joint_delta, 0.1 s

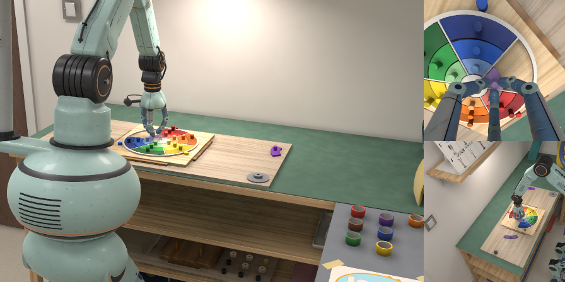R joints -3 37 109 -1 26 -7, 448 24 52, 0 0 -100, 98 19 0, 16, tips 0 -16 146, 15 8 146, -14 8 146. Torso joints 266. Base. Camera -1238 -747 734, 89 29 -36, 32 -95 2

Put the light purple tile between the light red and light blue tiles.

R513473503505524472502t500499500i500500500m498501500
